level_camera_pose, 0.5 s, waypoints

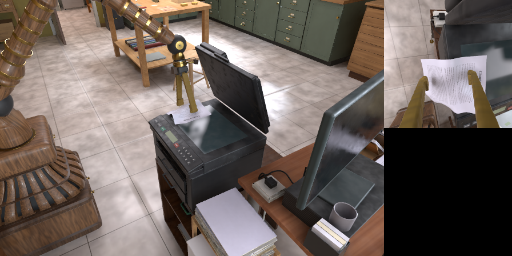R -50 748 1226, 11 97 -20, 48 -23 -85, 137. Camera 1585, -2 59 81, 100 3 0
R488687556511597480548477415137

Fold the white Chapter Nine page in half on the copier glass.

R487688557516598489547482414136
